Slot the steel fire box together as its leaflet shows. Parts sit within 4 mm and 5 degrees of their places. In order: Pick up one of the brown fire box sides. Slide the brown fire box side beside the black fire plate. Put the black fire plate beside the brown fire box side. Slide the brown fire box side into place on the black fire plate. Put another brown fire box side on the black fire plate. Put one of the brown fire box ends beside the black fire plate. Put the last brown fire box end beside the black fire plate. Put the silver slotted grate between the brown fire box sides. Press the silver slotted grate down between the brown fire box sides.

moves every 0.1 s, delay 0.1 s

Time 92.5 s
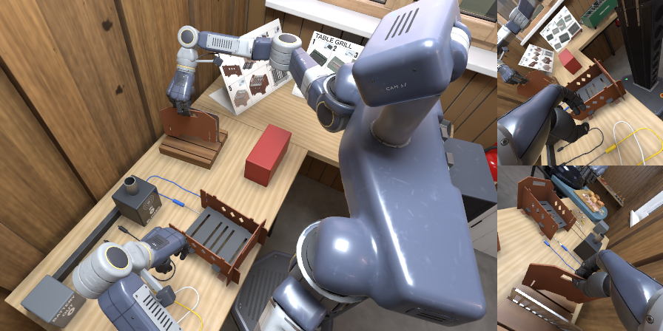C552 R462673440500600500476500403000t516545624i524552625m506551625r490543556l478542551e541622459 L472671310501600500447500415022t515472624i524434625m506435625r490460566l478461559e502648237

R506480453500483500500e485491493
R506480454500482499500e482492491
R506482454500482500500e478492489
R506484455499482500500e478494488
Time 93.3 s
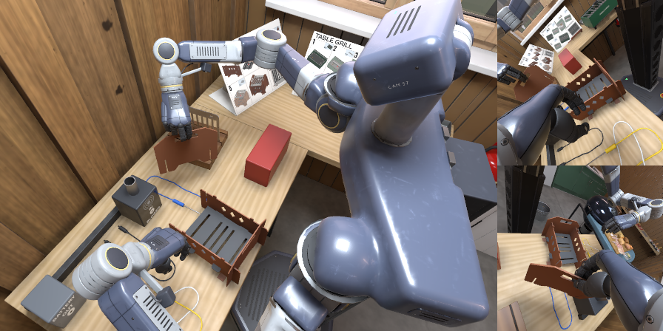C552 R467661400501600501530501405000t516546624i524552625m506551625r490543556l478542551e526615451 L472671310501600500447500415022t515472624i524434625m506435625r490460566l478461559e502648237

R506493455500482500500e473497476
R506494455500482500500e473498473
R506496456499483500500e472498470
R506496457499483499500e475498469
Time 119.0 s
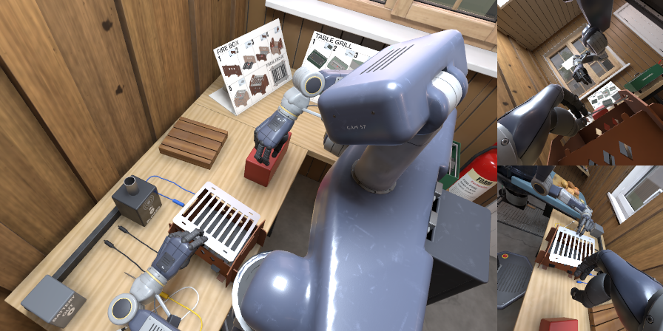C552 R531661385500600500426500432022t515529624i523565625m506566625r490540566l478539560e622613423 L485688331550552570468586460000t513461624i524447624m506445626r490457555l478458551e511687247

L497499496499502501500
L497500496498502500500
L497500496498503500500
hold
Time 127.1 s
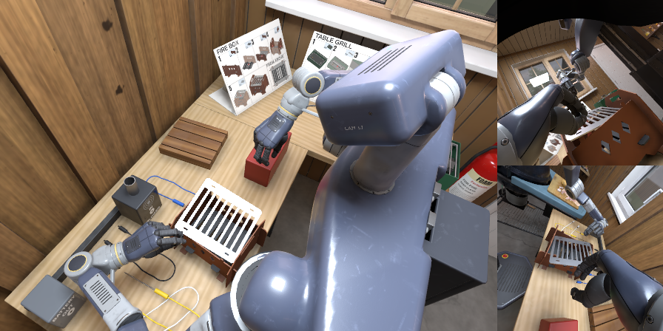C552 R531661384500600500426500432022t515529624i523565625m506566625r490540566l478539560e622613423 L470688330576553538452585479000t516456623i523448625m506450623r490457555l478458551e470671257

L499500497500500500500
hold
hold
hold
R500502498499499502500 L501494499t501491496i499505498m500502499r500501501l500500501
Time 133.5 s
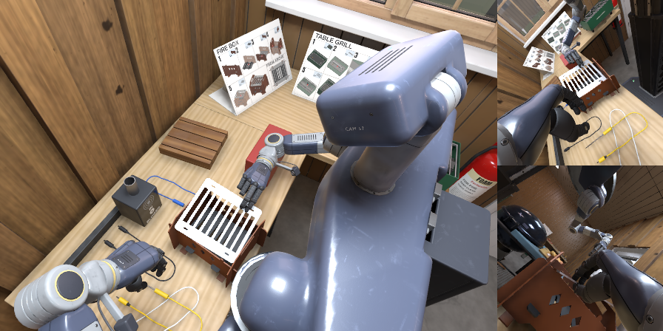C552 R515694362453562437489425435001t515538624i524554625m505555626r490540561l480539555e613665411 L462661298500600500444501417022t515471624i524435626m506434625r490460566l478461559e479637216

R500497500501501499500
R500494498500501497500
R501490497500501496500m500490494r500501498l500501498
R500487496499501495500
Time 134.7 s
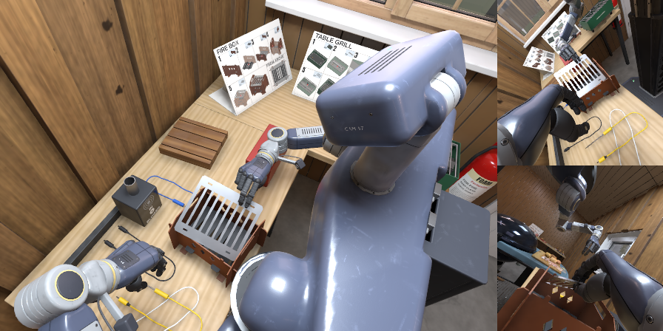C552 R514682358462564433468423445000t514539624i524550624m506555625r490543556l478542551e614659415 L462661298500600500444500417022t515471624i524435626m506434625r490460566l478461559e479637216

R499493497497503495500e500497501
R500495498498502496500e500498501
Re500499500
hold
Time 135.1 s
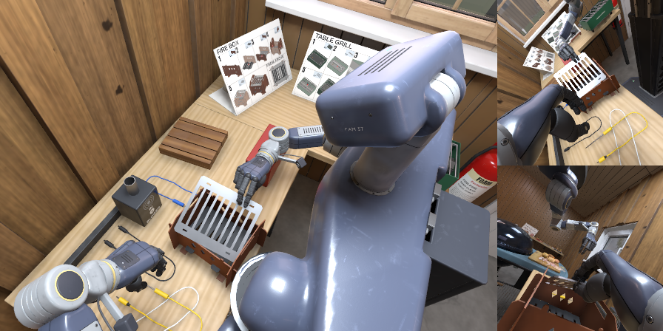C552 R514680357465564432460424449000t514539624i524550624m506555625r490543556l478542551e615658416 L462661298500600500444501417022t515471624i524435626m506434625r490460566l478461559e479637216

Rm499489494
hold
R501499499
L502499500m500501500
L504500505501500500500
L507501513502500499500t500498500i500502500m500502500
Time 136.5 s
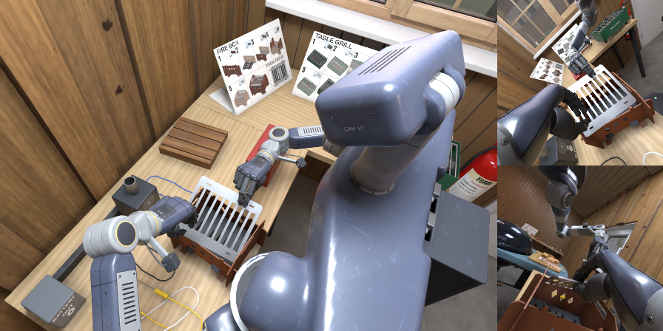C552 R513680357464564432460424449000t515539624i522551624m508554625r490543556l478542551e615658416 L477666332510599513445516418010t515465623i524441625m506439624r490460565l479461559e465644232

L522507545506500497500e486511534
L521508545506500497500t500496500i500504500m500505500e488511535
Ri500497499m497489494 L520507543506499497500t500495500i500504500m500506500e491511534
L519507538506499497500t500495500i500504500m500506500e493510532
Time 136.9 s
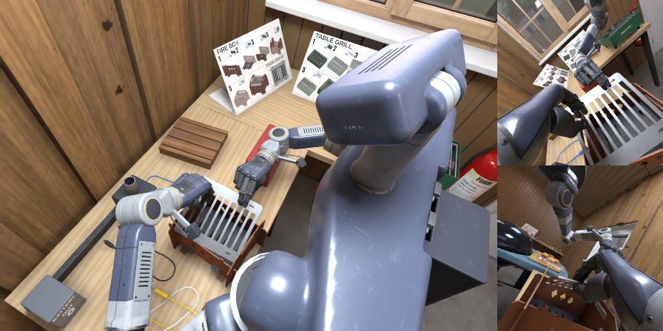C552 R514680357464564432460424449000t515539624i522551624m508554625r490543556l478542551e615658415 L486670353515597521446526420004t515463624i524444625m506444625r490460566l479461560e458649247

L514508527504500498500t500496500i500504500m500505500e497509523
L508509517502500499500i500502500m500501499e500507515
L503509509t501494498i499503499m500504498r500500499l500500499
L502508505t501488496i499505498m499506497r500500497l500500497
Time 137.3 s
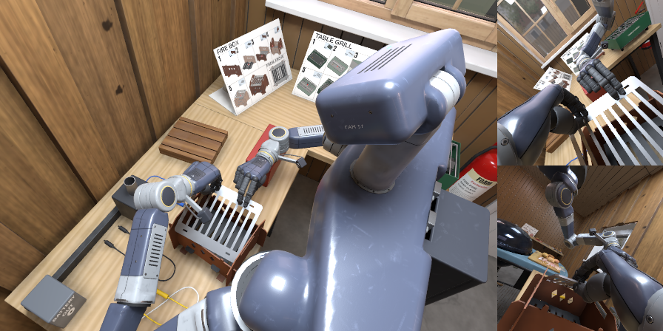C552 R514680357464564432460424449000t515539624i523551625m507554625r490543556l478542551e615658415 L491674364517595525447531421000t515459624i524448625m506448625r490460566l479461560e456652258

L502507504t502483493i498508497m499509496l501500497
L502506504r500500497
L501506503r500500497l501499497
L502506503
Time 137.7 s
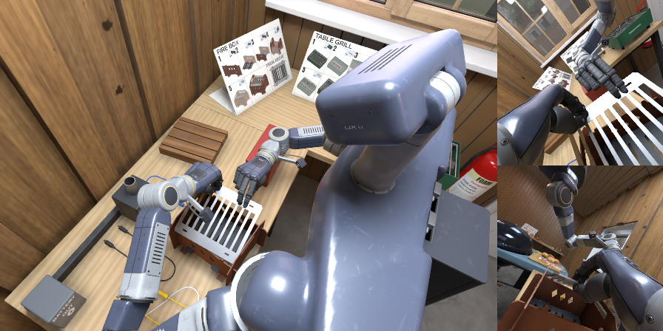C552 R513680357464564432460424449000t515539624i523552625m506553624r490543556l478542551e615658415 L492677367517595526447531421000t515456623i524450625m506450625r490460563l479461557e456654260

L502506502r500500497
L502504501r500499497l500500498
L501502500l500500498
Ri499495498m499491495 L501501500r500499497l500500498
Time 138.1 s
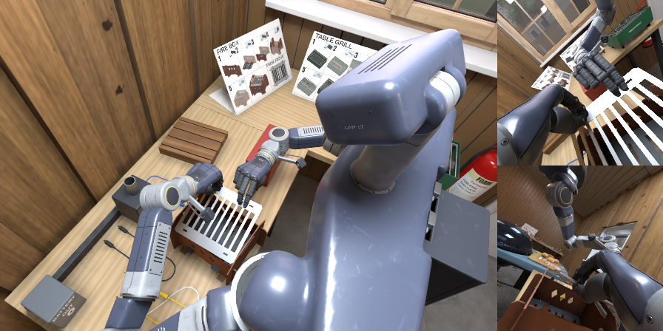C552 R513680357464564432460424449000t516538624i524552625m506552624r490543556l478542551e615658415 L492679368517595526447531421000t515456623i524450625m506450625r490459559l479460553e457655261

Ll500499498
Lr500499498
Lr500499499l500499499
Lr500499499l500499499
R502500499m499492496 L502500499r500498499
R502501498500501501500 L503501499
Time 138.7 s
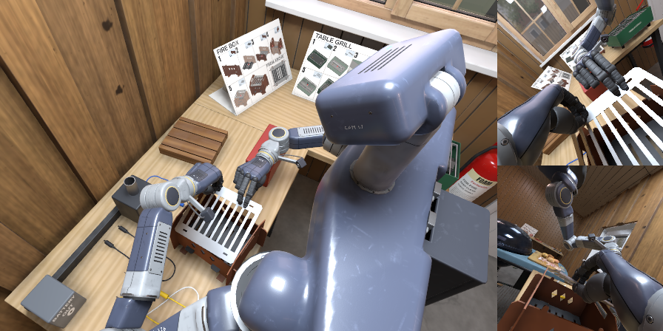C552 R514680357464564432460424449000t516538624i524552625m506552624r490543556l478542551e615658415 L492679368517595526447531421000t515456623i524450625m506450625r490458556l478459551e457655261

R503502498 L503502499
R503502497500501502500 L503502498
R503502497500501502500 L503502498
R502503497 L503502498
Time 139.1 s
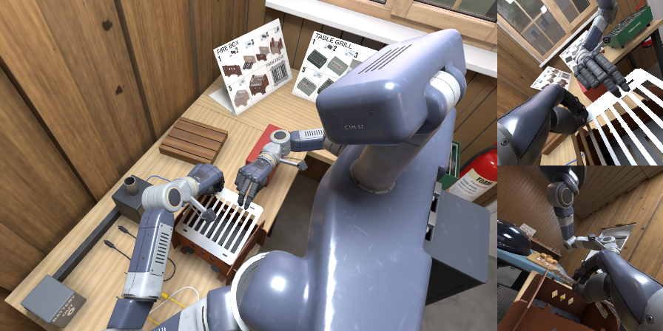C552 R514681356461562432462422450000t516538624i524552625m505552624r490543556l478542551e617659412 L493680367517595526447531421000t515456623i524450625m506450625r490457556l478458550e457656261

R502503497501501501500 L503503498
R502503497500502502500e503500498 L503503498
R503503497e502498501 L503502498
R503503498500501501500m500493497e500496503 L503501498
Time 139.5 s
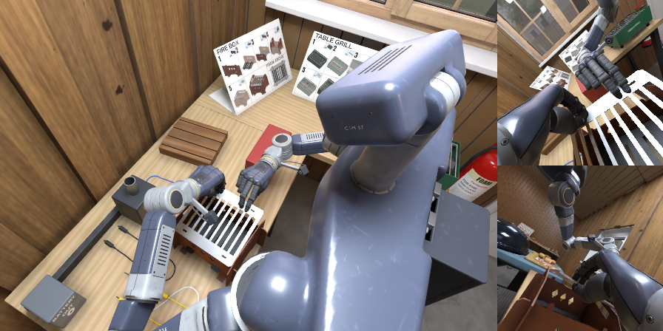C552 R515683355459561433462421451000t516538624i524552625m505552624r490543556l478542551e618659411 L494681367517595526447531421000t515456623i524450625m506450625r490457556l478458550e458657260

R502501498e499495504
R501501499501500500500e499498503 L500495497
R501501499e498500501 L498489494
R501503500501499501500t502521491e498502500 L494482486500500501500
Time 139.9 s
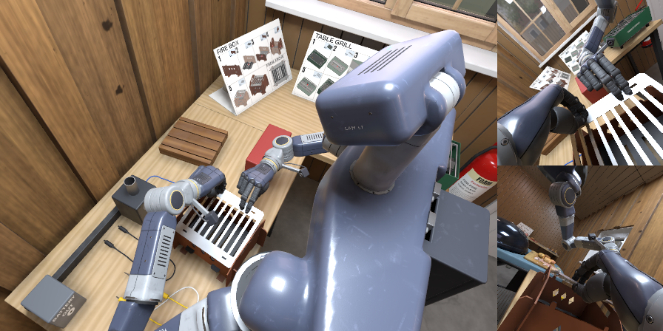C552 R515684355458561433463421451000t516538624i524552625m506552624r490543556l478542551e618658412 L494679366517595526447531421000t515456623i524450625m506450625r490457556l478458550e458656259

R501505500500499502500e498503499 L489479477498500502500e496485482
R501505499500500502500 L485483467496500502500t501490496i499504498m499504497r499501502l500501501e499484474
R501505499501500502500 L482488459495500503500t500498499i499499499m500499499r500503504l501502505e505486467
R501504500 L480490455494500504500t500508501i500492501m500491501r500502506l501502508e509487465
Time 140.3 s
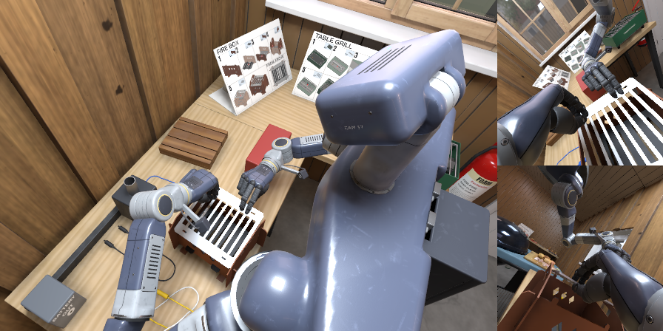C552 R515686355456559433466420451000t516538624i524552625m506553624r490543556l478542551e618660411 L487672352514597521447525419000t515456623i524449625m506450624r490458557l478459552e458650248

R501503499501499501500 L480491454494500504500t500506501i500495501m501494501l500501505e511487465
R501503499 L480491454494500504500t500510501i500492501m500491501r500500503e513487467
R500502499 L480491454493501504500t500505500i500497500m500497500r500500502l500500502e514487469
L480491454493501504500t500507500i500494500m500494500r500500502e515486471
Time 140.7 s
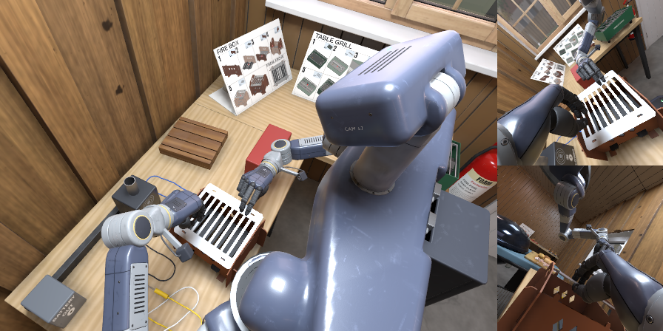C552 R515687355456559432468419451000t516538624i524552625m506553624r490543556l478542551e617661410 L480668334508599514446516418007t515464624i524442626m506441625r490459562l478461557e463646236

R501501499 L480491455493500505500t500503500i500498500m500498500r500500502e516486473
L481491457494500505500t500505500i500495500m500495500r500500502e517487476
L483492460494500504500t500503500i500497500m500497500l500500501e516488479
L487494469495500502500t500503500i500497500m500497500e512491485
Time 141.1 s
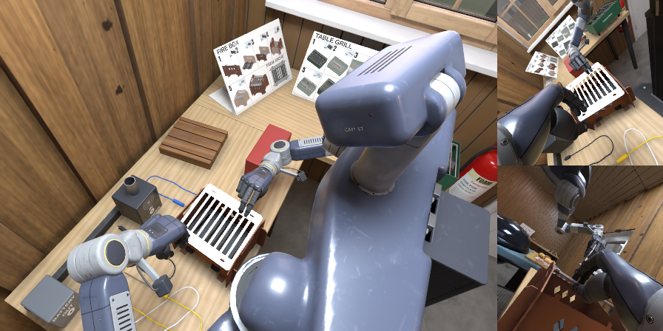C552 R515688355456559433468419450000t516538624i524553625m506553624r490543556l478542551e617661410 L471665314502600505445505417017t515469624i524437626m506437625r490459565l479461559e472640223

R501499500t501520492m500493497 L492495480497500501500r500501501
L496497491498500501500
hold
L501500500
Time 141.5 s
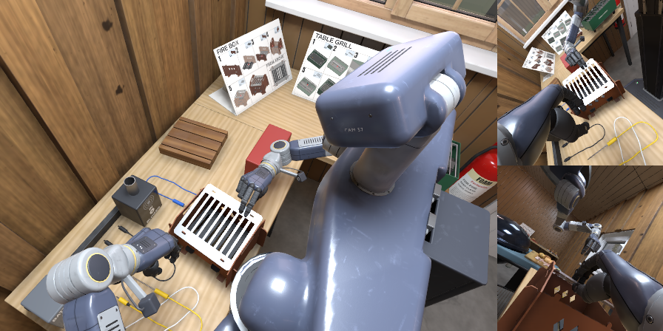C552 R515688355456559433468419450000t516538624i524553625m507553625r490543556l478542551e617662410 L468663306500600501445501416021t515471624i524435626m506435625r490460566l478461560e476638219

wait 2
R502500501
R502502501t500521491
R502505502501500499500
R502507502501499499500t500517493i499496498m499494497
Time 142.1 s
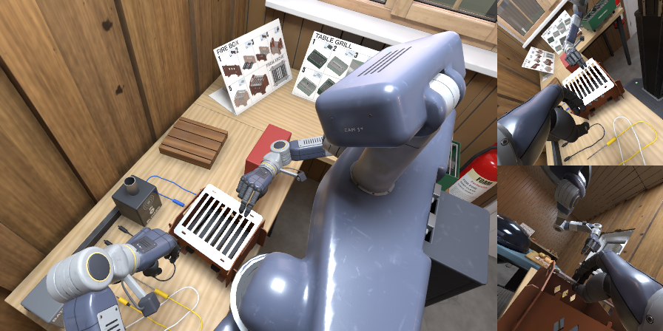C552 R515689355456559433468420450000t516538624i524553625m507553625r490543556l478542551e617662410 L468663306500600500445500416021t515471624i524435626m506435625r490460566l478461560e476638219

R502506502t500507498i499498500m500498499
R501504503502500499500t500499500i500501500m500501500
Rt500498500i500502500m500502500
R501499502502501499500t500501500i500500499m500499500
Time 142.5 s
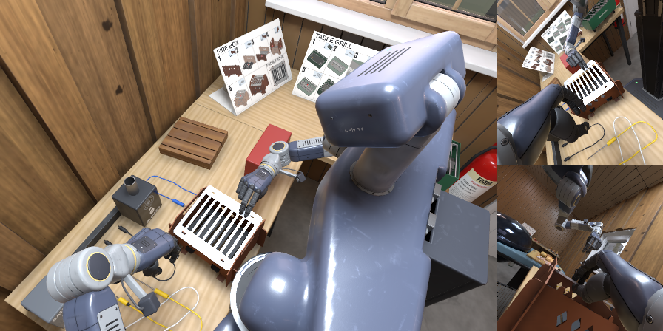C552 R515691356457560433467420449002t516537624i524553625m507554625r490543556l478542551e616662410 L468663306500600500445500416021t515471624i524435626m506435625r490460566l478461560e476638219

R500499502502501499500t500501499i500501500m500501500
R500499502502501499500t500499499i500503500m500503500
R500501501502500498500t499497499i500506500m500507500r500499502l500500502
R500504501502500498500t499499499i500505500m500505500r500497503l500500503
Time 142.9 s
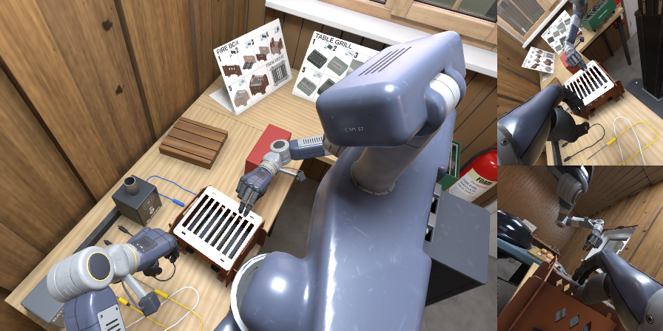C552 R515692357457563435465422448007t516533625i524555625m507555625r490543556l478542551e616661411 L468663306500600500445500416021t515471624i524435626m506435625r490460566l478461560e476638219

R500506501502500499500t499499499i500504500m500504500r500498506l500499504
R500506501502500499500r500499504l501497506
R500506501502500499500t499502500r500500503l501497504
R501505501i500501501r500500502l501499503
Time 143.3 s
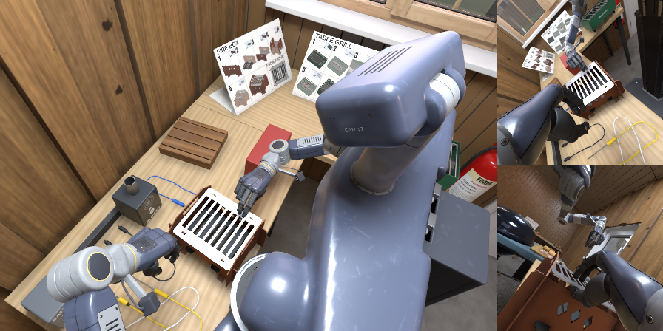C552 R514694357458566437464425445017t516528624i524560625m507561625r490540561l478541556e615661412 L468663306500600500445500416021t515471624i524435626m506435625r490460566l478461560e476638219

R501505500t499503500m499500501r500500502l500500502
R501505500501500499500t500502500r500500502
R501506501r500500502e498499503
R501506501r500500502e498500502
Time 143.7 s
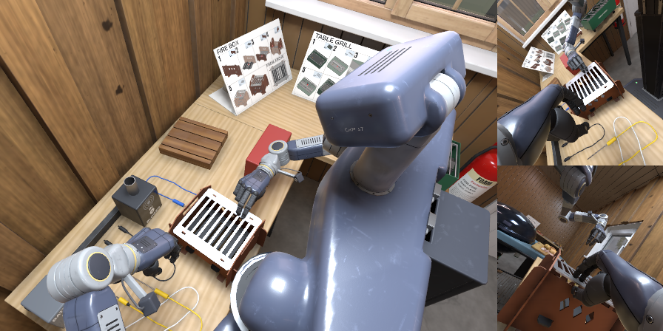C552 R514697358459567438463426444015t515531624i524561626m506561626r490540564l478539559e615661412 L468663306500600500445500416021t515471624i524435626m506435625r490460566l478461560e476638219

R501506501r500500502e498501500
R500502500
hold
hold
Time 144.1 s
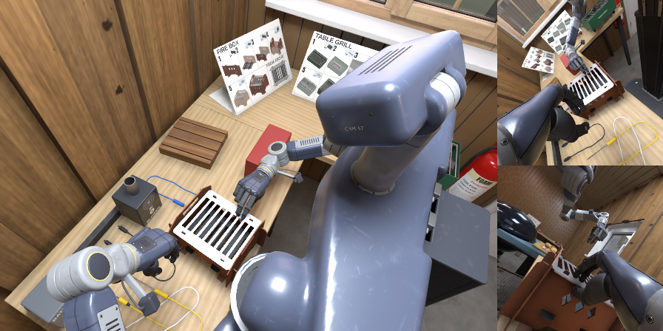C552 R514699358459567438463426444014t515532624i524561626m506561626r490540566l478539559e614662413 L468663306500600500445500416021t515471624i524435626m506435625r490460566l478461560e476637219

R504497503t500498500i500502499m500503499
R506494507501500500500t500496500i500504499m500504499
R509488511503500498500t500495500i500506500m500506500
R511480514504500497500
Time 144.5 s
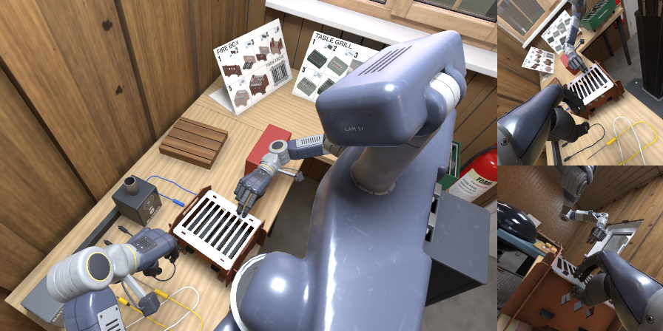C552 R515698360459568439463427443017t515530624i524563625m506563625r490540566l478539559e615660413 L468663306500600500445500416021t515471624i524435626m506435625r490460566l478461560e476637219

R510470513505500496500t500492500i500508500m500508500e510471512
R508462511505500496500t500496500i500503500m500503500e509466514
R507462509505500497500t500489500i500510500m500510500e507467512
R506465507505500497500t500497500i500503500m500503500
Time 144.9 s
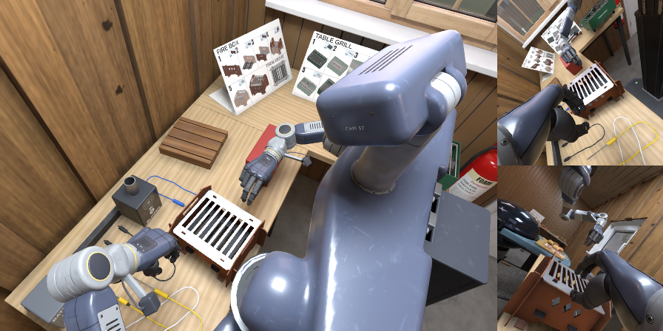C552 R519685366463574444459433438032t515523624i524571625m506571625r490540566l478539559e620648418 L468663306500600500445500416021t515471624i524435626m506435625r490460566l478461560e476637219

R505474504504500497500t500492500i500508500m500508500
R504485502
R502493500500500500500
hold
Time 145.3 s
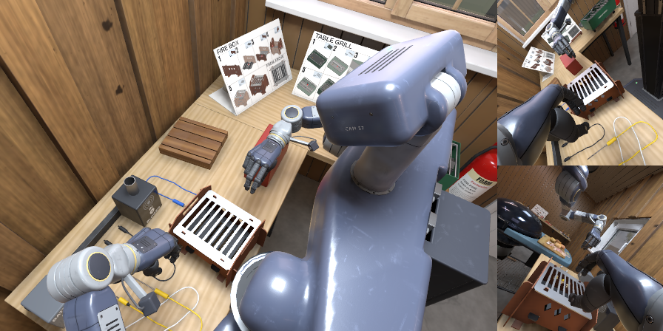C552 R521674369466579449456439434047t515516624i524578625m506578625r490540566l478539559e622638420 L468663306500600500445500416021t515471624i524435626m506435625r490460566l478461560e476637219

hold
hold
R501500500
hold
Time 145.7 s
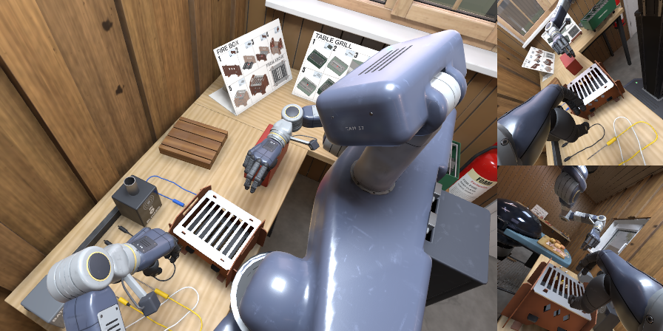C552 R521674369466579449456439434050t515514624i524579625m506580625r490540566l478539559e622638420 L468663306500600500445500416021t515471624i524435626m506435625r490460566l478461560e476637219

hold
hold
hold
hold
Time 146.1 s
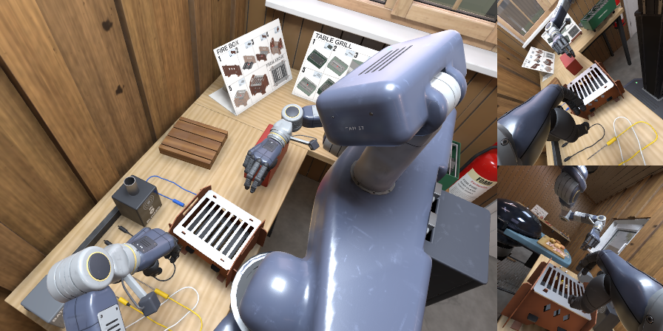C552 R521674369466579449456439434050t515514624i524579625m506580625r490540566l478539559e622638420 L468663306500600500445500416021t515471624i524435626m506435625r490460566l478461560e476637219

done
